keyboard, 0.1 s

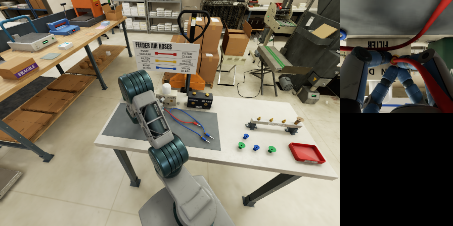R -77 643 722, 17 46 87, -64 -63 45, 17, tips 0 -24 158, 15 0 154, 0 12 153, -7 0 151. Base. Head -27 46. Camera 706, 0 72 69, 100 0 0

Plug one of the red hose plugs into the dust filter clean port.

> w1 x15
